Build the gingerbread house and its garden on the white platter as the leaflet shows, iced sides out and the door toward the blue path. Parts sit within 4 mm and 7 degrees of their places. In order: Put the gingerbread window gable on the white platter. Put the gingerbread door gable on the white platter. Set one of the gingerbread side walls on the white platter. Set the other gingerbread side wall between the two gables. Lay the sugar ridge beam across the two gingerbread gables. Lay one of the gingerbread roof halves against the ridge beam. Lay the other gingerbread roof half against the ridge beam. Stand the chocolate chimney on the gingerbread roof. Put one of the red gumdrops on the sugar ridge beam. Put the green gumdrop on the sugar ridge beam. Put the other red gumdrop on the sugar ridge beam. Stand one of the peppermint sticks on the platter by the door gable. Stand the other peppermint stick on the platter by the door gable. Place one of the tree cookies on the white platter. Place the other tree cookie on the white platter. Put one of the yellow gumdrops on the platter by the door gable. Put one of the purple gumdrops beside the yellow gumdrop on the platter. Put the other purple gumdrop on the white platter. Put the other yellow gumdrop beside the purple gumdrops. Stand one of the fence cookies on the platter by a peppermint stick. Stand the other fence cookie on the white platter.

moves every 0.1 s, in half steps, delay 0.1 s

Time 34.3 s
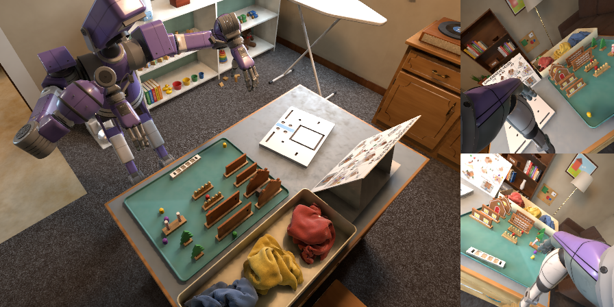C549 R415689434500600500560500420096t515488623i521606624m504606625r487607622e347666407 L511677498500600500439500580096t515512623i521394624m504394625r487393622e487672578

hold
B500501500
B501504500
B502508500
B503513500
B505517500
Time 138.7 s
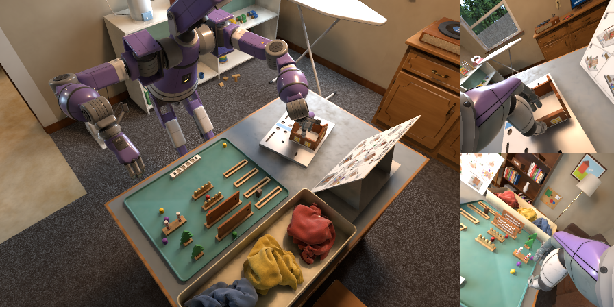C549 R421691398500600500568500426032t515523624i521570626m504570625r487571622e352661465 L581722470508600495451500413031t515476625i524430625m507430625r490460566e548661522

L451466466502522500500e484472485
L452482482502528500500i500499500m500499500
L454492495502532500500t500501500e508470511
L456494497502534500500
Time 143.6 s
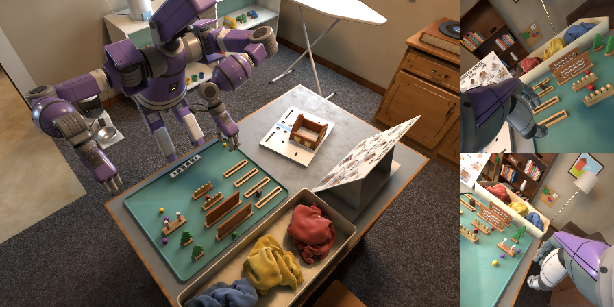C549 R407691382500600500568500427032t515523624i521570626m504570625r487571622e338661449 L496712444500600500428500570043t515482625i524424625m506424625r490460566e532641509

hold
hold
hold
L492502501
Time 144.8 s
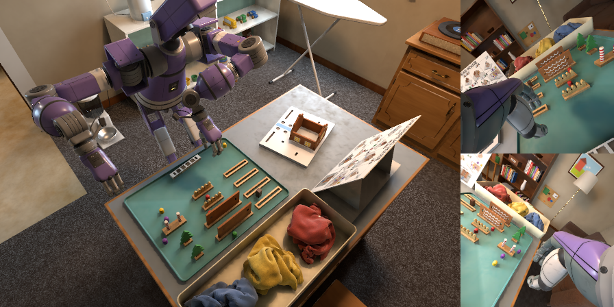C549 R407691382500600500568500427032t515523624i521570626m504570625r487571622e338661449 L478720442501600501428500570039t515480624i524426625m506426625r490460566e520645496

L424528496t500494499i500503499m500504499r500500498e452564460
L424528496502500498500t500499500i500501500m500501500r500500501e453578464
L426530494t500501500i500501500r500500501e448580469
L436540496m500499501e453584478
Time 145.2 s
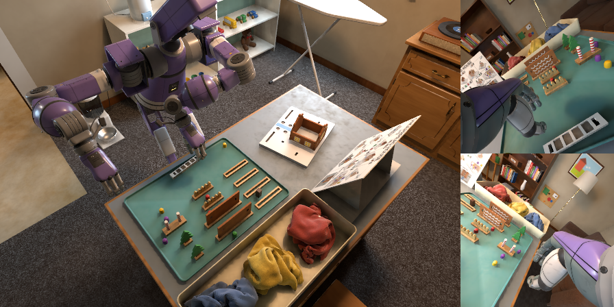C549 R407691382500600500568500427032t515523624i521570626m504570625r487571622e338662449 L461726441502600502428500570031t515475624i524428625m506429625r490460565e509657487

L448544498e461582488
L467544501e474572496
L486538502e487558504
L496528501e497542506
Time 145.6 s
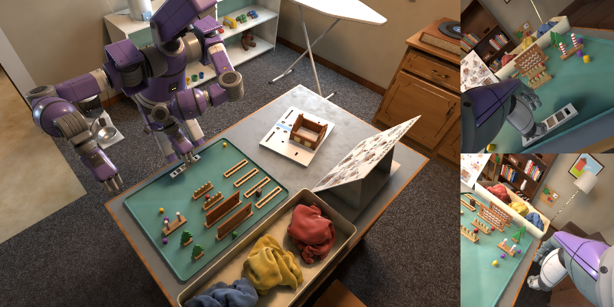C549 R407691382500600500568500427032t515523624i521570626m504570625r487571622e338662449 L450735441503600503428500570035t515478624i524428625m506428625r490460566e500674483

L500518500
hold
Le500506502
hold
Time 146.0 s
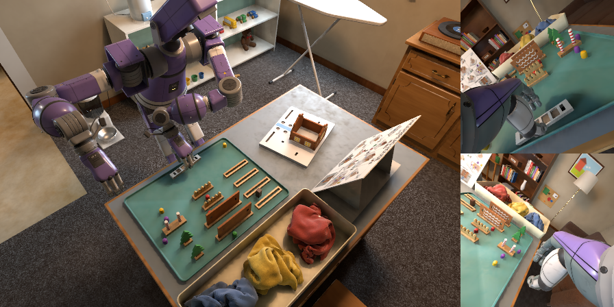C549 R407691382500600500568500427032t515523624i521570626m504570625r487571622e338662449 L450739441503600503428500570035t515478624i524428625m506428625r490460566e500680484

hold
hold
hold
L500502500
L500506500e499514504
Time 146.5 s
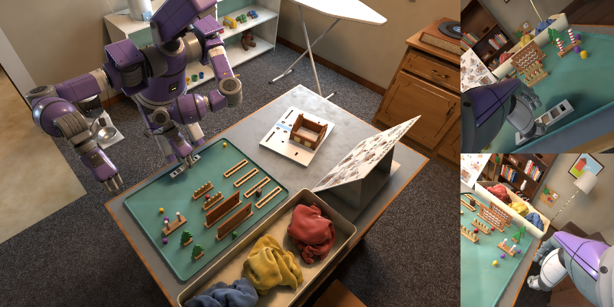C549 R407691382500600500568500427032t515523624i521570626m504570625r487571622e338661449 L450739441503600503428500570035t515478624i524428625m506428625r490460566e500680484

L502508500
L502510500e501520506
L502512502
L502512502e501520506
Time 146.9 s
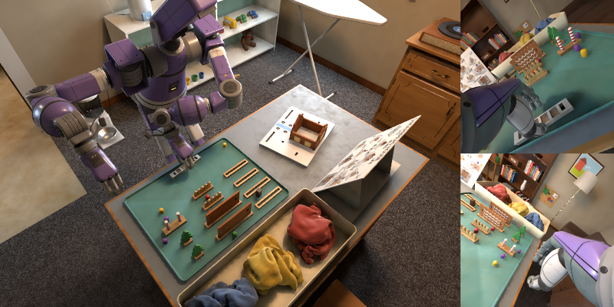C549 R407691382500600500568500427032t515523624i521570626m504570625r487571622e338661449 L450741441503600503428500570035t515478624i524428625m506428625r490460566e500683485

L502512500
L502510498502500500500e501520506
L505510497
L507510497e503518507
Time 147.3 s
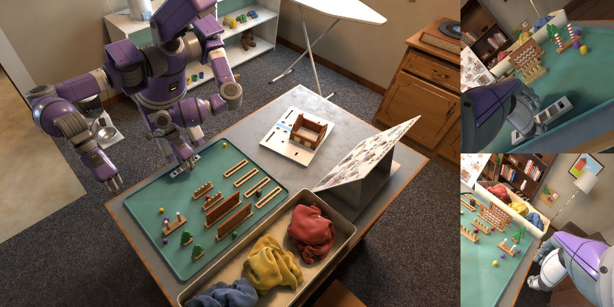C549 R407691382500600500568500427032t515523624i521570626m504570625r487571622e338661449 L451743441503600504428499570035t515478624i524428625m506428625r490460566e500687487

L507508495e503520507
L505508495
L503506496e499518506
hold
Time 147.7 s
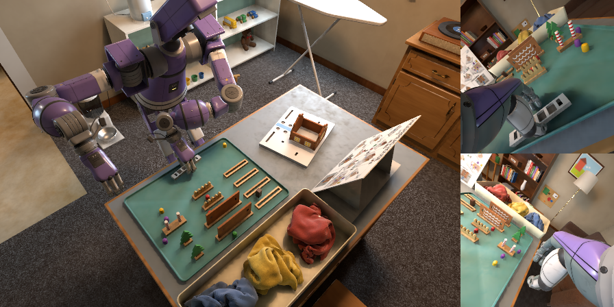C549 R407691382500600500568500427032t515523624i521570626m504570625r487571622e338662449 L452745440503600504428499570035t515478624i524428625m506428625r490460566e501691488

L502502500
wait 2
Li500499500m500501500
Lt500495500i500504500m500505500
Lm500505500
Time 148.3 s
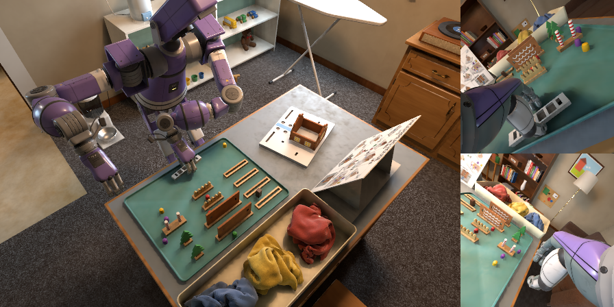C549 R407691382500600500568500427032t515523624i521570626m504570625r487571622e338662449 L452745440503600504428499570035t515478624i524428625m506428625r490460566e501692488

Lm500505500
Lt500496500i500504500m500506500
Lt500496500i500504500m500505500
Lt500496500i500504500m500506500
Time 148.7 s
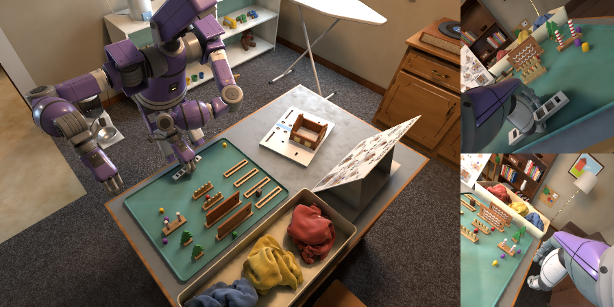C549 R407691382500600500568500427032t515523624i521570626m504570625r487571622e338662449 L452745440503600504428499570024t515473624i524433625m506435626r490460566e501692488

Lt500501500i500502500m500500499
Lt500493498m500504498r500500499
Lt501486496i499504499m500506497r500500497
Lt502481495i499507498m499509497
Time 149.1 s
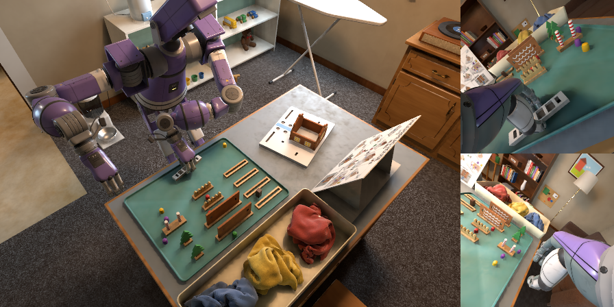C549 R407691382500600500568500427032t515523624i521570626m504570625r487571622e338662449 L452745440503600504428499570021t515472624i524435625m507437625r490460566e501692488

Lt502483495r500500497
Li499508497m499510496r500500497
Lt501484495
Li499508498r500500497
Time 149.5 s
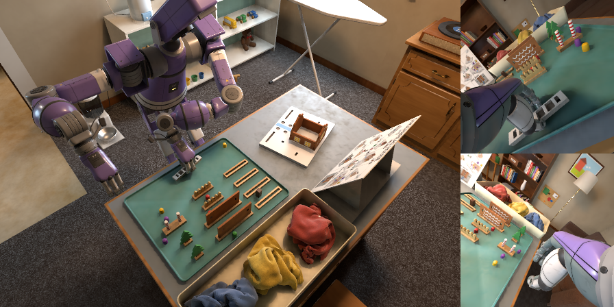C549 R407691382500600500568500427032t515523624i521570626m504570625r487571622e338662449 L452745440503600504428499570019t515471624i523435625m506437625r490460562e501692488

hold
L500494500r500499497
L500484500
L500464500500502498500
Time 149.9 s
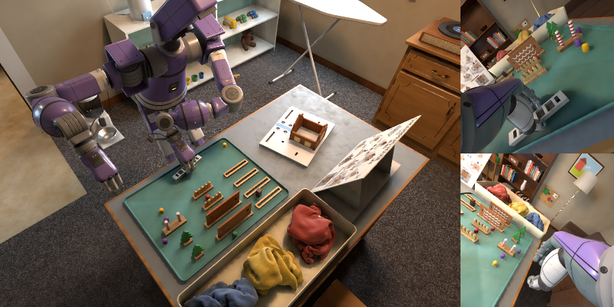C549 R407691382500600500568500427032t515523624i521570626m504570625r487571622e338662449 L452744440503600504428499570019t515471624i523435625m506437625r490459558e501692488

L502444500m500509497r500499498
L512426504500504500500
L529420509500508500500e541434499
L547422512500514500500e562406506
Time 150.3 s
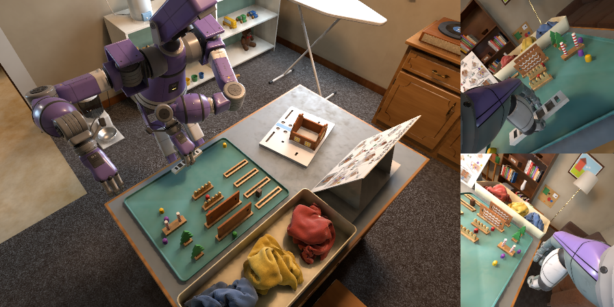C549 R407691382500600500568500427032t515523624i521570626m504570625r487571622e338662449 L454732440503600503430500572020t515471624i523435625m506437626r490458556e503688487

L560430518500520500500e578406521
L571438522500524500500
L575442522502524500500e585452552
L577444525502524500500
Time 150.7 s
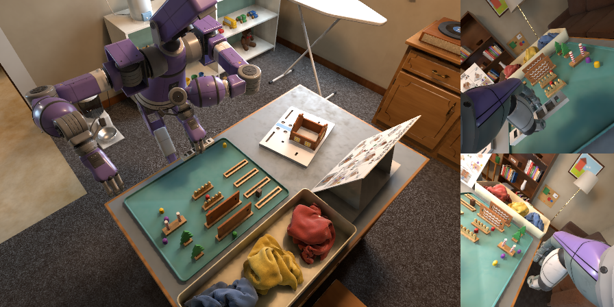C549 R407691382500600500568500427032t515523624i521570626m504570625r487571622e338662449 L467717444504600502442501581019t515471624i523435625m507437626r490458556e518671492

L581450527500526500500
L583460528500526500500
L588464531500528500500e577480598
L590472531500528500500
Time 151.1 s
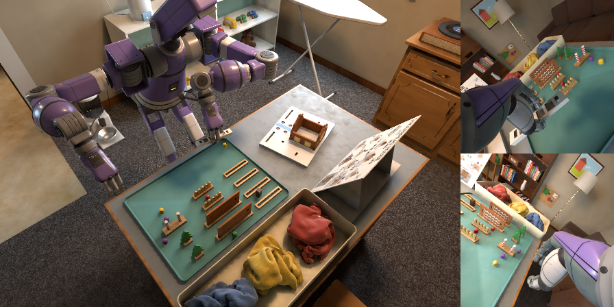C549 R407691382500600500568500427032t515523624i521570626m504570625r487571622e338661449 L484707450504600502459500591019t515471624i523435625m507437626r490458556e536664507

L590480531500528500500
L592488531500528500500
L592494531500528500500
L592498531500528500500e528502612
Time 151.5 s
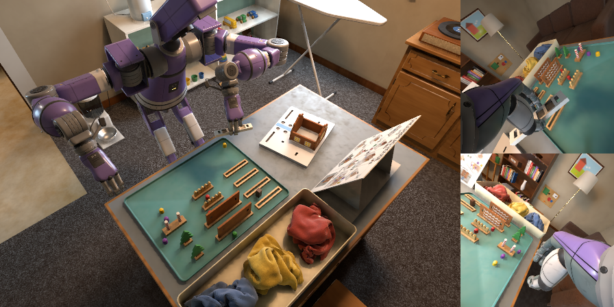C549 R407691382500600500568500427032t515523624i521570626m504570625r487571622e338662449 L504703457504600500479501598019t515471624i523435625m507437626r490458556e549663531

L591498529500528500500
L593498529500528500500
L592500531500528500500
L592498531500528498500
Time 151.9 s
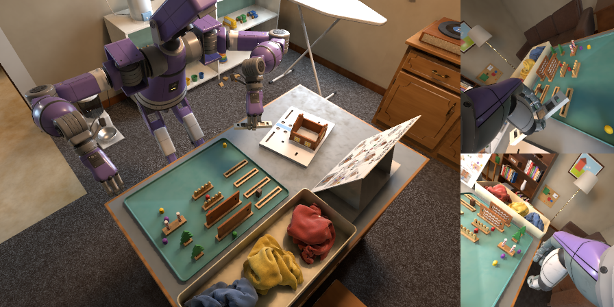C549 R407691382500600500568500427032t515523624i521570626m504570625r487571622e338661449 L523703463504600499499501600019t515471624i523436625m507437626r490458556e554664553

L594498532500530498500
L594500532500530500500
L592502531500528500500
L590502531500528498500
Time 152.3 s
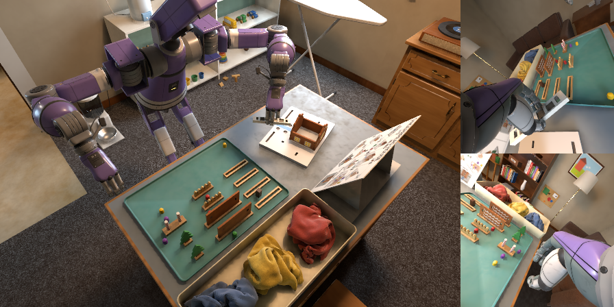C549 R407691382500600500568500427032t515523624i521570626m504570625r487571622e338661449 L543703470504600498520501598019t515471624i523436625m507437626r490458556e553665566

L591500529500530498500
L593500529500530498500e501498496
L593500529500528498500
L593498527500528498500
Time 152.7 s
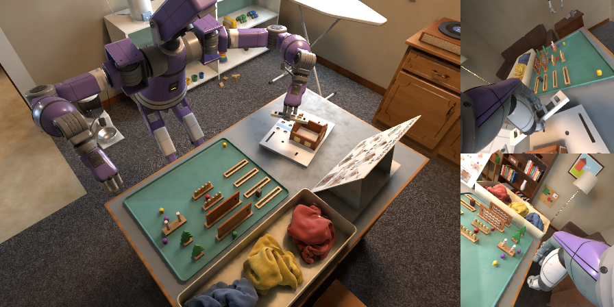C549 R407691382500600500568500427032t515523624i521570626m504570625r487571622e338661449 L563703476504600497540501592019t515471624i523436625m507437626r490458556e553666568

L591502527500530500500
L585506526500528498500
L579510527500524498500
L560518520500518498500
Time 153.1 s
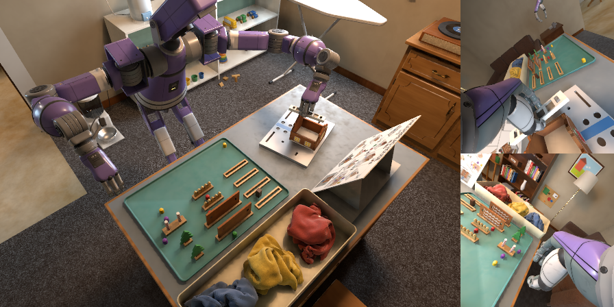C549 R407691382500600500568500427032t515523624i521570626m504570625r487571622e338661449 L581704482503600496558502581019t515471624i523436625m507437626r490458556e553667561

L537532512502512498500
L517534505
L506522501
L502512500500500498500
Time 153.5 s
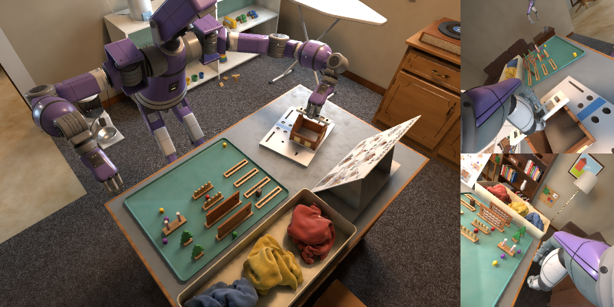C549 R407691382500600500568500427032t515523624i521570626m504570625r487571622e338661449 L588709484503600496564502577019t515471624i523436625m507437626r490458556e553668553

hold
hold
Lt500484496r500499500
hold
hold
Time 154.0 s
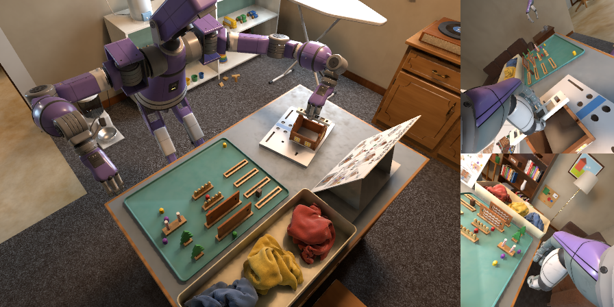C549 R407691382500600500568500427032t515523624i521570626m504570625r487571622e338661449 L588710484503600496564501577019t515471624i523436625m507437626r490458556e553669553

hold
L498500500498502500500
L498502502
L497506504496500499500
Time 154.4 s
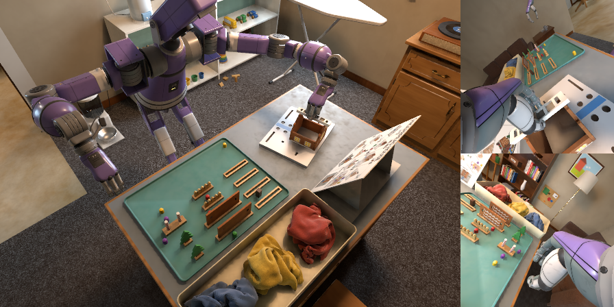C549 R407691382500600500568500427032t515523624i521570626m504570625r487571622e338661449 L588710484503600495564501577019t514471625i523436625m507437626r490457556e553669553

L497508504
L498508502496500499500
L498506500
hold
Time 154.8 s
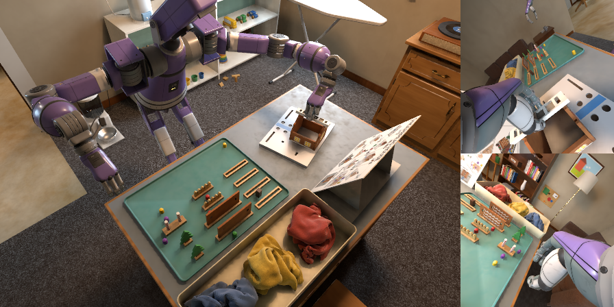C549 R407691382500600500568500427032t515523624i521570626m504570625r487571622e338661449 L588712485504600493564503576019t514471625i523436625m507437626r490457556e553670555

hold
hold
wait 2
L500500502500498500500e501492506
L500500502502494498500t502483495
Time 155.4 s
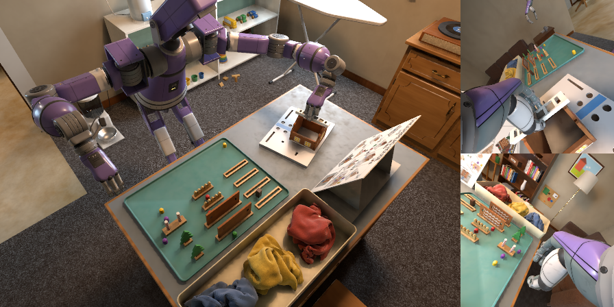C549 R407691382500600500568500427032t515523624i521570626m504570625r487571622e338661449 L588712485504600493564503576019t514471625i523436625m507437626r490457556e553670556

L500500502502492498500
hold
L500502500
hold
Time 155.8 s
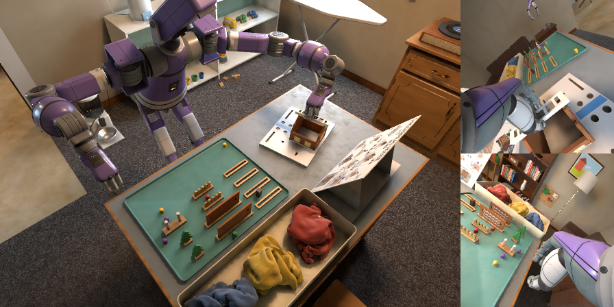C549 R407691382500600500568500427032t515523624i521570626m504570625r487571622e338661449 L588712485505600494561502579019t515471625i523436625m507437626r490457556e553669558

L502504500
L500504500
L500504500
L500504500
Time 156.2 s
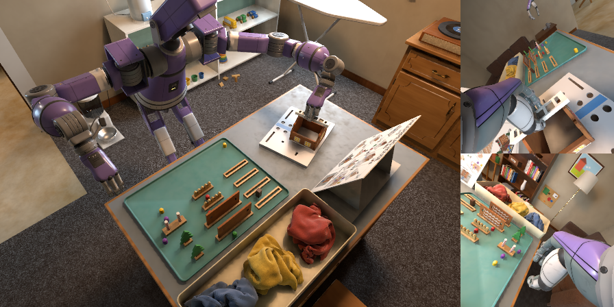C549 R407691382500600500568500427032t515523624i521570626m504570625r487571622e338661449 L588713485505600494562502579019t515471625i523436625m507437626r490457556e553670558

L500506500
hold
L498504500
L500506500
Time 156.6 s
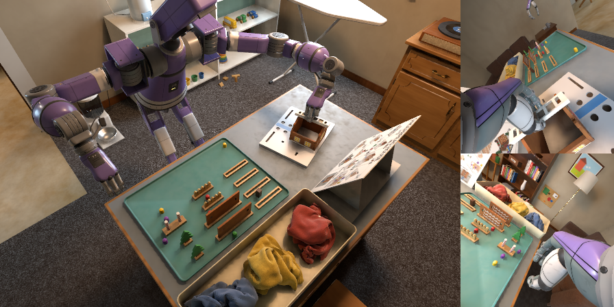C549 R407691382500600500568500427032t515523624i521570626m504570625r487571622e338661449 L588714485505600494561502579019t515471625i523436625m507437626r490457556e553670558

L500506500
L500504500
L500504500
L500504500
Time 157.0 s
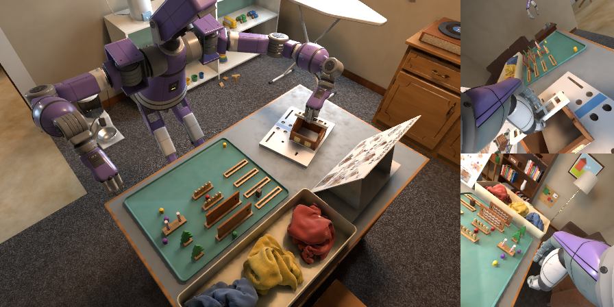C549 R407691382500600500568500427032t515523624i521570626m504570625r487571622e338661449 L588715485505600494562502579019t515471625i523436625m507437626r490457556e553670558

hold
L500502500
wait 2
Lt502487496i499505498m499507497
Lt501496499i500502499m500503499
Lt500501500i500499500m500499500
Lt500501500i500499500m500499500
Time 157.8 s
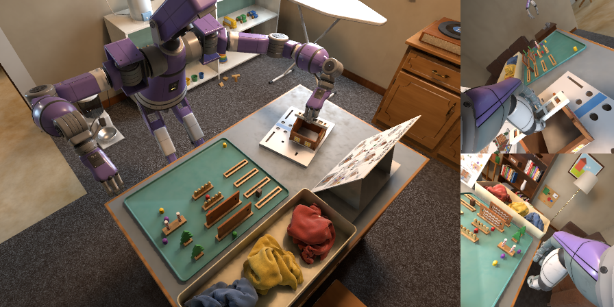C549 R407691382500600500568500427032t515523624i521570626m504570625r487571622e338661449 L588716485505600494562502579021t515472624i524435625m506436626r490457556e553671558

Lt500502500i500498500m500498500
Lt500502500i500498500m500498500
Lt500505500i500494500m500493500r500501501
Lt500508500i500492500m500491499r500501505
Lt500506500i500494500r500501505
Lr500501505
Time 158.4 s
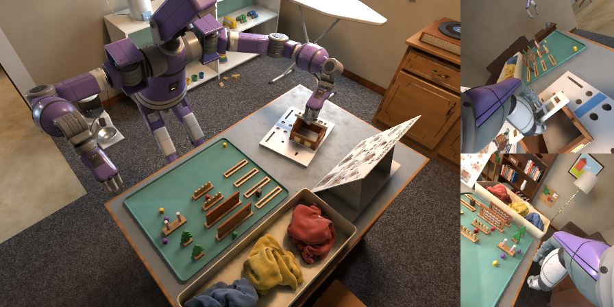C549 R407691382500600500568500427032t515523624i521570626m504570625r487571622e338661449 L588716485505600494561502579033t514477625i523429625m506429626r490458558e553671558

Lt501501500m500499500r500501505
Lr500501504
Lr500501503
hold
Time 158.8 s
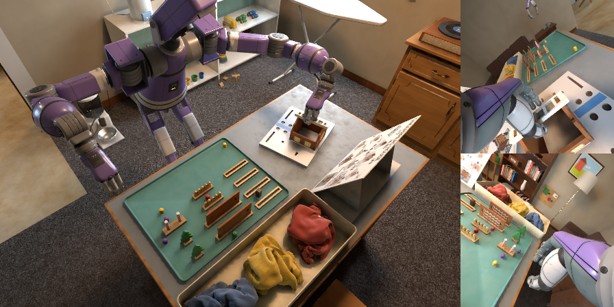C549 R407691382500600500568500427032t515523624i521570626m504570625r487571622e338661449 L588716485505600494561502579040t515480625i524426625m506425625r490459564e553671558

hold
Rt500499500i500502500m500501500
Rt500492502i500510502m500506501r500495498
Rt500479502i501519502m501518502r501479485
Rt500472500i502529499m502527501r502472467
Rt500474497i502525497m502527499r503476454
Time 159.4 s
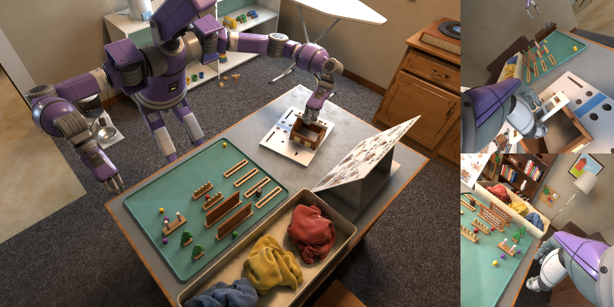C549 R407691382500600500568500427050t515514626i522581628m504577627r487562617e338661449 L588716485505600494561502579040t515481625i524426625m506425625r490460566e553671558

Rm502519498r502491461
Rr501499479
Rt500497499r500501493
Rr500500498
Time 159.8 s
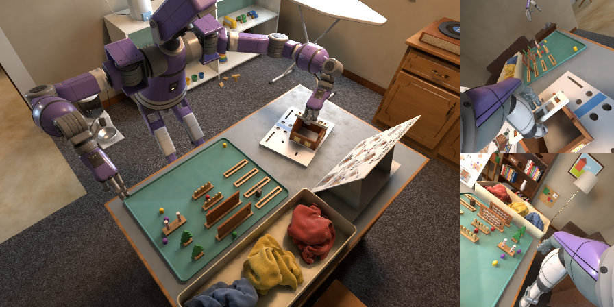C549 R407691382500600500568500427096t515489623i523603625m506605626r490540568e338661449 L588716485505600494561502579040t515481625i524426625m506425625r490460566e553671558

R504500501 L500494500
R510502502 L500484500
R520506501t500503501i501500500m500498500 L499466496
R534508502 L494446489498498502500
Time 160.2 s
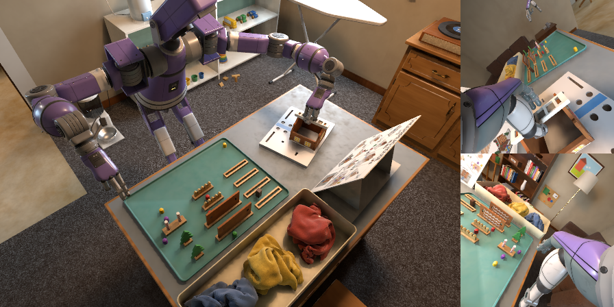C549 R408691382500600500568500427096t515488623i523604625m507606626r490540566e339661448 L588714485505600494562502579040t515481625i524426625m506425625r490460566e553670558

R545510499t500505501i500497500m500496500 L480444470493492507500t500499500i500501500m500501500
R553514500t500504501i499500500m500499500 L462462447486484512500
R557514501500502500500t500512503i500497501m500496501r500500498 L452482433483480517500t500497500
R557514501t500503500i500500499m500496500r500500499 L450490433480480521500t500493499i500502500m500503499r500500499e501510506
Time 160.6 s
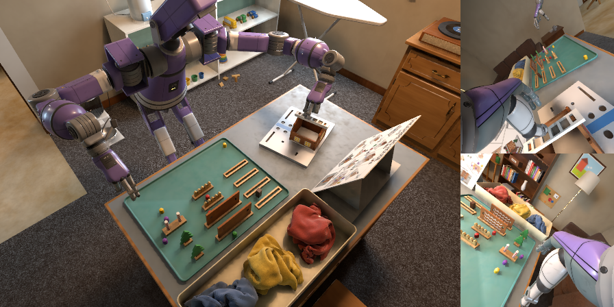C549 R417694382500600500568500427093t515493624i523599626m506603626r490540566e343663444 L583704479501599489556509582039t515480625i523427625m506426625r490460566e553668557

R558514503t500502499i500499499 L449494439480480523500t500498500i500500501m500501500r500500501
R556514503t500498499i500501499m500497499r500500501 L453498450482480521500t500501500
R558514503t500505499i501497499m500496500 L457498454482480523500i500501500m500500501r500500501
R559516501t500501499i501497498m500495500 L458500461484482526500
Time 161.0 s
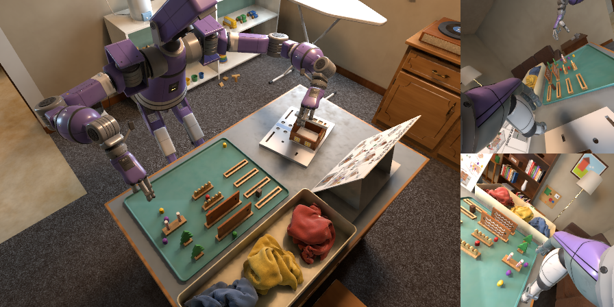C549 R429697382500600500567500426084t515498625i523595627m506598625r490540565e350666437 L572703465489596475541527587034t515477624i524427626m506427625r490460566e553671559

R559516501500502500500t500502499m500495500 L457502465486482526500m500501500
R559516501t500503500m500495500 L457506467486480526500
R556516503t500505500i500497500m500495500e538506478 L460510471486482526500t500499500m500501500
R556518503t500505500i500495500m500495500 L463508476486482526500
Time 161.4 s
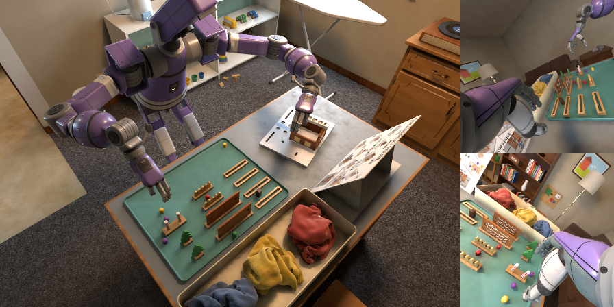C549 R442700383499600500567500425077t515500624i524592625m506592625r490540566e359669431 L563703457476589463522543588035t515478624i523429625m506428625r490460566e553676562

R560516504t500504500m500495500 L465508478488482526500t500497500i500501500m500501500
R558516505t500504500i500496500m500495500 L468508483490482527500t500499500
R558514505500502498500t500504500i500495500m500495500 L468508485489484529500
R558516503t500504500i500495500m500495500 L470508487489484529500
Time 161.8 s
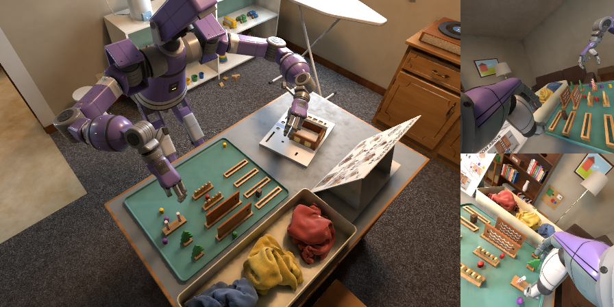C549 R454703384499600500567500425065t515506624i524587625m506586625r490540566e368670427 L555704451465580451501552585032t515476624i523429625m506429625r490460566e552680565

R558516503t500504500i500495500m500495500 L473508490489482529500m500501500e494516513
R560514504t500504500i500495500m500495500 L475506492489482529500
R558514505t500509500i500495500m500495500 L477506494491484529500t500499500i500501500
R558514505t500504500i500495500m500495500 L479506494491484529500e488536512
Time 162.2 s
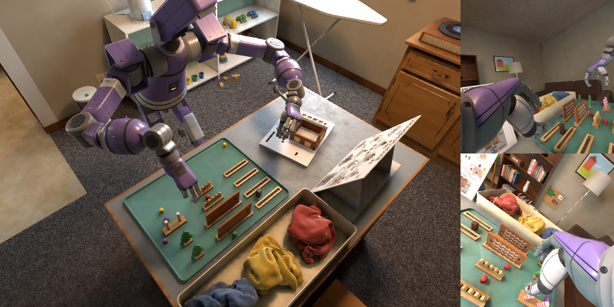C549 R466707384500600501566500425054t515511624i524581625m506580626r490540566e379672423 L549705449456567440479557580032t515477624i523429625m506430625r490460566e550684568

R556516503498502500500t500508500i500495500m500495500 L481504495491484529500t500498500m500501500
R555518501t500504500i500495500m500495500 L484504497492484527500t500499500
R554524503t500504500i500495500m500495500 L486504502491484529500i500501500e484538514
R550528502t500504500i500495500m500496500 L487502504493484529500
